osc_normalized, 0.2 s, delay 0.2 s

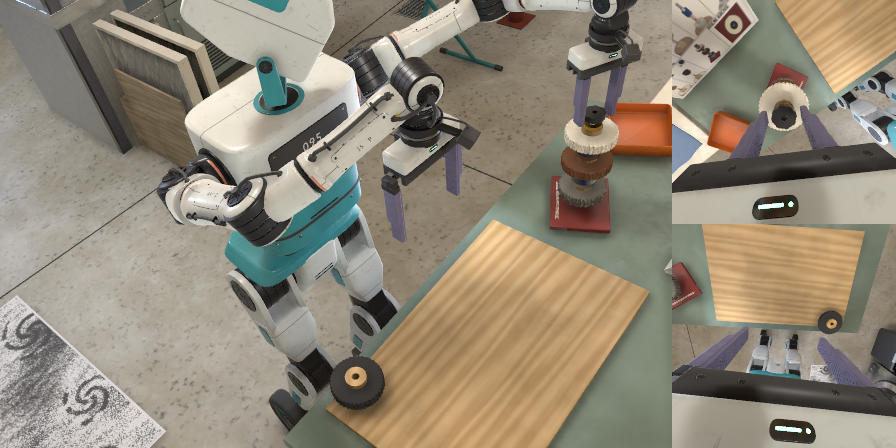R 440 5 357, 0 0 -100, 0 -100 0, 128. L 474 476 275, 0 0 -100, -42 -91 0, 60. Camera 982 -548 1166, -57 39 -72, 68 72 -15

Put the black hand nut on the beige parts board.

[0.000, 0.000, 0.000, 0.000, 0.000, 0.000, -1.00, 0.000, -0.001, -0.002, 0.003, -0.003, -0.613, 0.07]
